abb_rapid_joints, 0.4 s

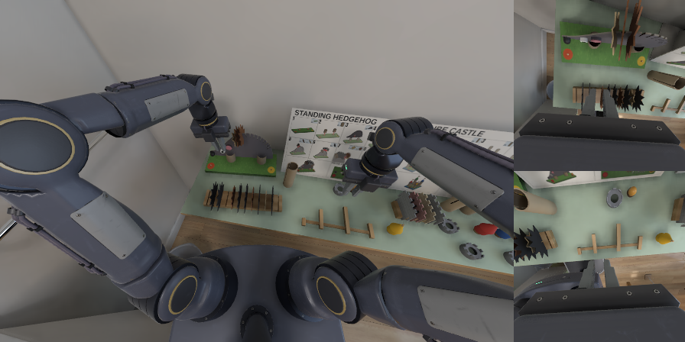R joints -20 -12 -18 119 -24 75 21, 293 -283 226, 0 1 -100, -19 -98 0, 16. L joints -19 22 -3 91 -14 68 16, 473 130 230, 6 -12 -99, -8 -99 11, 13. Torso joints 479. Base. Head 0 54. Camera 44 -1 682, 58 0 -81, 0 -100 0
T_ROB_R: MoveAbsJ [-20.5,-11.6,-17.8,119.1,-24.2,74.6,21.1], vmax, fine, tool0;
T_ROB_R: g_MoveTo 16.4;
T_ROB_L: MoveAbsJ [-18.6,21.9,-2.8,90.8,-13.7,68.0,16.0], vmax, fine, tool0;
T_ROB_L: g_MoveTo 12.5;
Set_torso [478.5];
Set_base [0.0,0.0,0.0];
Set_head [-0.1,54.5];

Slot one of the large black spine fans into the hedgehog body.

T_ROB_R: MoveAbsJ [-20.5,-11.5,-17.8,119.0,-24.2,74.5,21.1], vmax, fine, tool0;
T_ROB_L: MoveAbsJ [-19.3,13.0,-6.1,116.4,-23.7,50.2,22.9], vmax, fine, tool0;
Set_base [0.0,0.1,0.0];
Set_head [-0.2,54.4];
